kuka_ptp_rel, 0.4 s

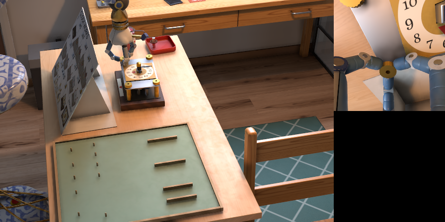R joints -35 54 -30 84 32 51 137, 580 151 85, 0 0 -100, -79 -62 0, 20, tips 0 -20 132, 15 7 132, -16 7 132. Torso joints 584. Base. Camera 420 -1661 1183, 14 79 -59, 98 -19 -2

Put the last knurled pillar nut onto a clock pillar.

PTP_REL {A1 6.93, A2 -2.59, A3 11.22, A4 -0.23, A5 -11.97, A6 -2.19, A7 -43.41}
GRIP(27.9)
SET_thumb({thumb_x 0.0, thumb_y -4.7, thumb_z -0.4})
SET_index({index_x 3.8, index_y 2.9, index_z -0.4})
SET_middle({middle_x -3.5, middle_y 2.5, middle_z -0.5})
